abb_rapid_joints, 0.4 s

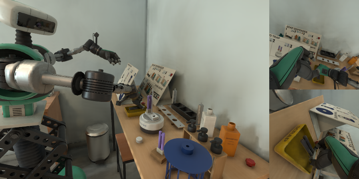R joints 91 38 -105 88 65 -22 -26, 629 -68 37, 59 -10 -80, 16 99 0, 15, tips 15 26 124, 15 68 125, 7 45 63, -10 42 56, -22 42 51. L joints 99 61 -74 128 -118 56 -71, 507 55 325, 21 -74 -64, -96 -27 0, 17, tips 15 -25 124, 16 -69 125, 7 -43 74, -10 -40 66, -22 -39 60. Torso joints 232. Camera 211 -812 442, 42 85 -31, 90 -44 0
T_ROB_R: MoveAbsJ [91.2,38.0,-105.0,88.4,64.6,-22.2,-25.9], vmax, fine, tool0;
T_ROB_R: g_MoveTo 15.1;
T_ROB_R: Set_thumb [14.8,26.1,124.1];
T_ROB_R: Set_index [14.9,67.6,125.4];
T_ROB_R: Set_middle [6.6,44.9,62.9];
T_ROB_R: Set_ring [-10.4,42.1,56.0];
T_ROB_R: Set_little [-22.0,41.6,51.2];
T_ROB_L: MoveAbsJ [98.8,61.4,-74.2,127.7,-118.4,56.2,-71.1], vmax, fine, tool0;
T_ROB_L: g_MoveTo 16.6;
T_ROB_L: Set_thumb [15.1,-24.6,123.9];
T_ROB_L: Set_index [15.5,-69.1,125.3];
T_ROB_L: Set_middle [6.5,-43.2,73.8];
T_ROB_L: Set_ring [-9.9,-40.3,65.9];
T_ROB_L: Set_little [-21.6,-39.3,59.6];
Set_torso [232.4];

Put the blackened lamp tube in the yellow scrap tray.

T_ROB_R: MoveAbsJ [89.6,37.4,-105.0,87.1,63.1,-21.1,-25.5], vmax, fine, tool0;
T_ROB_R: g_MoveTo 0.0;
T_ROB_R: Set_thumb [16.1,40.8,120.1];
T_ROB_R: Set_index [17.8,50.7,120.4];
T_ROB_R: Set_middle [6.6,44.9,62.8];
T_ROB_R: Set_ring [-10.6,42.2,55.6];
T_ROB_R: Set_little [-21.9,41.5,50.4];
T_ROB_L: g_MoveTo 16.7;
T_ROB_L: Set_thumb [15.3,-25.2,123.9];
T_ROB_L: Set_index [15.4,-68.8,125.3];
T_ROB_L: Set_middle [5.7,-43.7,74.0];
T_ROB_L: Set_ring [-9.9,-40.3,65.3];
T_ROB_L: Set_little [-21.2,-38.6,59.0];
